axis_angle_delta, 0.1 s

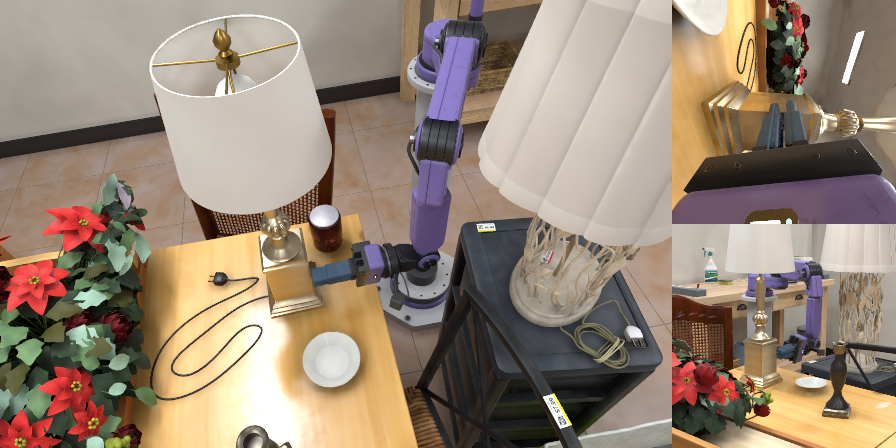R 41 -562 99, -66 -75 3, 21 -15 97, 10. Camera 402 -898 847, -42 48 -77, 81 58 -8

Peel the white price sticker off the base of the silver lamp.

position: -0.3 -0.3 0.0
